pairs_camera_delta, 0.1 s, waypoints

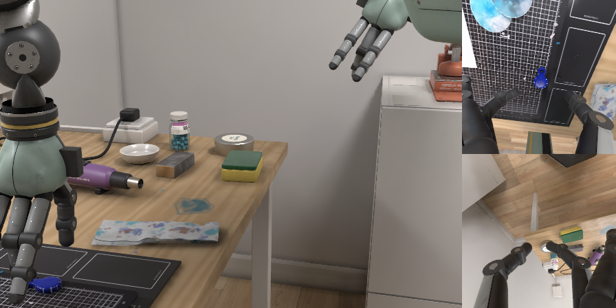R 244 -162 1054, -32 83 47, -50 27 -82, 23, tips 0 -21 145, 23 102 129, 0 19 147, -23 103 129. L -216 117 657, 1 95 31, 17 -30 94, 74, tips 0 52 145, 23 -102 129, 0 -40 141, -23 -102 129. Camera 366, -1 -95 -31

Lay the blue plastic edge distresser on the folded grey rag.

R: position x=-1 y=+1 z=-1 rotation rx=+0.0 ry=-0.1 rz=+0.1 grip=-1 thumb thumb_x=+0 thumb_y=+0 thumb_z=+0 index index_x=+0 index_y=+0 index_z=+0 middle middle_x=+0 middle_y=+0 middle_z=+0 ring ring_x=+0 ring_y=+0 ring_z=+0 | L: position x=-1 y=+3 z=+2 rotation rx=+0.0 ry=-0.5 rz=-0.2 grip=-17 thumb thumb_x=+0 thumb_y=-9 thumb_z=-3 index index_x=+0 index_y=+0 index_z=+0 middle middle_x=+0 middle_y=+10 middle_z=-11 ring ring_x=+0 ring_y=-1 ring_z=+0
